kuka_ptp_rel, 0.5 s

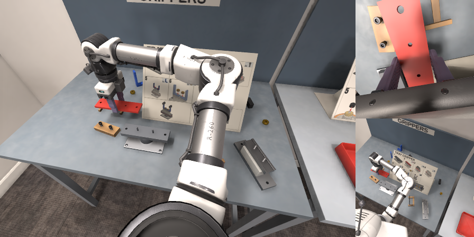R joints 27 105 -89 94 -75 90 -7, 735 197 97, 0 0 -100, 97 -26 0, 49. Torso joints 587. Base. Camera 249 -5 527, 67 -5 -74, -7 -100 0

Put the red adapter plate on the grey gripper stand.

PTP_REL {A1 12.18, A2 1.03, A3 3.68, A4 16.99, A5 1.70, A6 -1.51, A7 5.12}
GRIP(43.9)
